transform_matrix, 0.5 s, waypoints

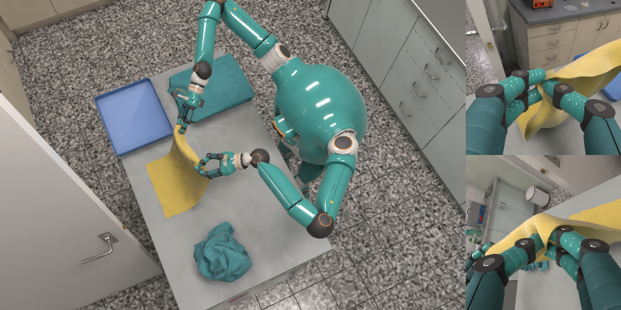R 530 -152 305, 71 53 -46, 3 -67 -74, 0, tips 0 -6 147, 12 4 147, -12 4 147. L 546 21 304, 77 -49 -41, -53 -84 0, 0, tips 0 8 146, 12 -6 148, -12 -6 147. Base. Camera 737 611 1794, -20 -35 -92, -86 51 -1
right matrix: 0.702 0.026 0.712 0.530 -0.517 -0.668 0.534 -0.152 0.489 -0.743 -0.456 0.305; gripper: 0.000; thumb: 0.000 -0.006 0.147; index: 0.012 0.004 0.147; middle: -0.012 0.004 0.147
left matrix: 0.343 -0.535 0.772 0.546 -0.221 -0.845 -0.487 0.021 0.913 -0.003 -0.408 0.304; gripper: 0.000; thumb: 0.000 0.008 0.146; index: 0.012 -0.006 0.148; middle: -0.012 -0.006 0.147
base: 0.000 0.000 0.000

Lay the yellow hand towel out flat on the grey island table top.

right matrix: 0.751 0.026 0.660 0.486 -0.448 -0.713 0.539 -0.148 0.484 -0.700 -0.524 0.268; thumb: 0.000 0.013 0.136; index: 0.012 -0.011 0.140; middle: -0.012 -0.012 0.140
left matrix: 0.405 -0.513 0.757 0.504 -0.239 -0.858 -0.454 0.023 0.882 0.003 -0.471 0.268; thumb: 0.000 -0.011 0.136; index: 0.012 0.010 0.140; middle: -0.012 0.008 0.140
